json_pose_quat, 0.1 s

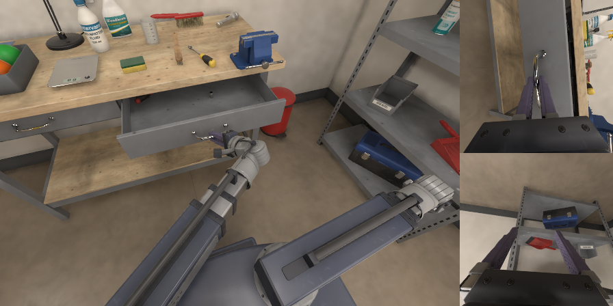R 108 -733 716, 7 -64 -77, 99 10 0, 80. L 538 -128 798, 83 36 -42, 46 -1 89, 11. Camera 30 -26 1353, 58 -20 -79, -32 -95 0
{"right": {"position": [0.108, -0.733, 0.716], "rotation": [0.254, 0.630, 0.697, -0.229], "gripper": 0.080}, "left": {"position": [0.538, -0.128, 0.798], "rotation": [0.251, 0.528, 0.658, 0.474], "gripper": 0.011}}

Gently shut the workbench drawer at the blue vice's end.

{"left": {"position": [0.563, -0.127, 0.797], "rotation": [0.254, 0.524, 0.660, 0.474], "gripper": 0.006}}
